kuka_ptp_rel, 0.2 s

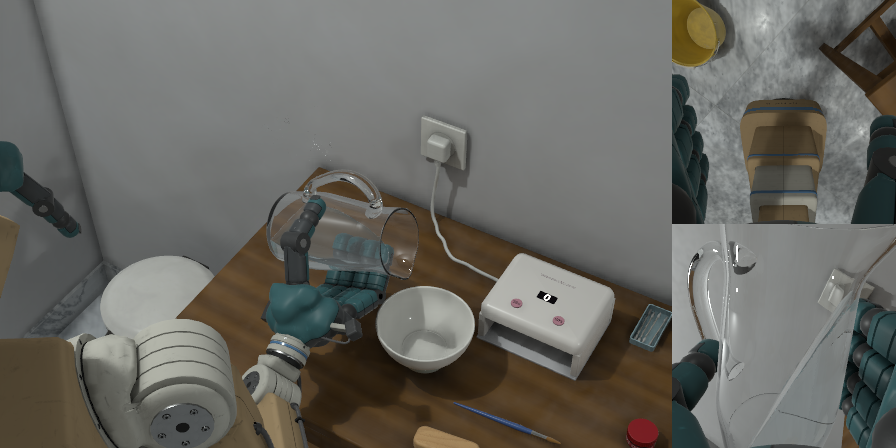R joints -7 13 88 62 46 103, 524 -501 193, 74 -58 35, -1 -53 -85, 104, tips 0 -69 180, 43 61 183, 14 61 183, -14 61 183, -43 61 183. L joints 63 -9 59 4 -117 116, 620 -10 229, -1 0 -100, 0 -100 0, 156, tips 0 97 180, 43 -93 183, 14 -93 183, -14 -93 183, -43 -93 183. Torso joints 497. Camera -649 -286 1388, 70 -13 -70, -22 -98 -4

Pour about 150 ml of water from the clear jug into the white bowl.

R: GRIP(89.4)
